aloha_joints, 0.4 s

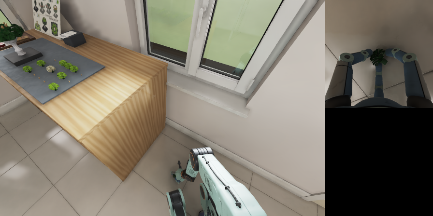R joints 6 110 60 -50 -27 162, 351 29 33, 26 30 -92, -42 -82 -39, 36, tips 0 -26 147, 23 12 147, -23 13 147. Torso joints 7. Base. Head -12 50. Camera 100 194 1250, 63 -13 -77, -21 -98 0
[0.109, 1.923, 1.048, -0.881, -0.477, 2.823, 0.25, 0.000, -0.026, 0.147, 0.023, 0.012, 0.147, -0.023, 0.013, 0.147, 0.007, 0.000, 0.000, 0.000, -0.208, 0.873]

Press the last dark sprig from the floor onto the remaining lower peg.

[0.109, 1.930, 1.039, -0.877, -0.478, 2.921, 0.15, 0.000, -0.022, 0.145, 0.018, 0.010, 0.145, -0.018, 0.010, 0.145, 0.007, 0.000, 0.000, 0.000, -0.208, 0.873]
